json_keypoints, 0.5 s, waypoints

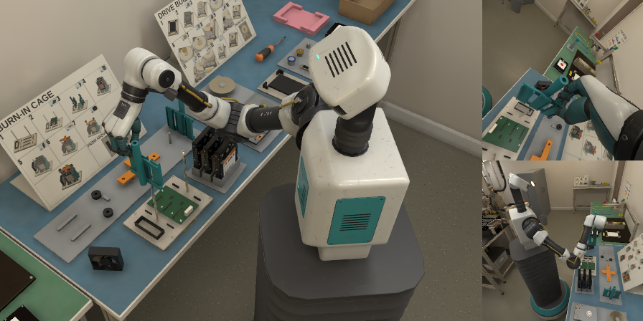R 462 -266 1164, 0 1 -100, 64 77 0, 3, tips 16 36 124, 24 54 125, 8 54 125, -10 42 56, -22 42 51. Base. Camera 259 680 2154, -6 -67 -74, -100 8 1
{"arm": {"points": [462.3, -266.9, 1283.9, 454.7, -274.9, 1163.8, 469.4, -257.1, 1163.9], "thumb": [15.7, 36.0, 124.0], "index": [24.4, 54.3, 125.2], "middle": [8.1, 53.9, 125.5], "ring": [-10.0, 42.4, 56.1], "little": [-21.9, 41.7, 51.0]}, "base": [0.0, 0.0, 0.000]}

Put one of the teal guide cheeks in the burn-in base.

{"arm": {"points": [445.7, -290.1, 1277.8, 439.4, -293.0, 1157.6, 452.0, -277.5, 1158.2], "thumb": [18.1, 59.0, 114.5], "index": [21.3, 42.7, 120.3], "middle": [5.6, 42.7, 119.6], "ring": [-10.5, 41.9, 56.7], "little": [-21.2, 40.9, 51.7]}, "base": [-0.1, 0.0, 0.000]}
